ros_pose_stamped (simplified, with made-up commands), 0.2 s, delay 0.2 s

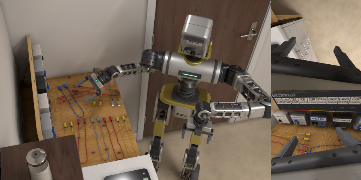R 188 -564 156, 64 -68 -37, -69 -72 13, 110. L 394 89 235, 0 0 -100, 0 100 0, 110. Base. Camera 1516 1 1646, -69 -14 -71, -24 97 5
right_pose: {position: {x: 0.1884, y: -0.5645, z: 0.1556}, orientation: {x: 0.781, y: -0.274, z: 0.497, w: 0.258}}
right_gripper: {position: 0.1100}
left_pose: {position: {x: 0.3938, y: 0.0887, z: 0.2350}, orientation: {x: -0.001, y: 1.000, z: 0.000, w: 0.000}}
left_gripper: {position: 0.1100}
base: {forward: 0.0000, left: 0.0000, turn_left: 0.000}

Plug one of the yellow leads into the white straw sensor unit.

right_pose: {position: {x: 0.1860, y: -0.5585, z: 0.1438}, orientation: {x: 0.790, y: -0.293, z: 0.487, w: 0.229}}
left_pose: {position: {x: 0.3937, y: 0.0886, z: 0.2349}, orientation: {x: -0.001, y: 1.000, z: 0.000, w: 0.000}}
base: {forward: -0.0001, left: 0.0000, turn_left: 0.000}
